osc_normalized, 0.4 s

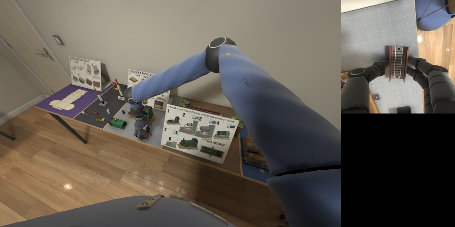R 553 299 25, 0 0 -100, -93 37 0, 41, tips 0 -33 177, 15 31 178, -15 31 178. Base. Camera 135 16 748, 66 14 -74, 20 -98 0

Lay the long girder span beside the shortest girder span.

[-0.005, -0.003, 0.215, 0.000, 0.000, 0.000, 0.69, 0.000, 0.098, -0.033, 0.000, -0.081, -0.024, 0.000, -0.081, -0.029, 0.000, 0.000, 0.000]
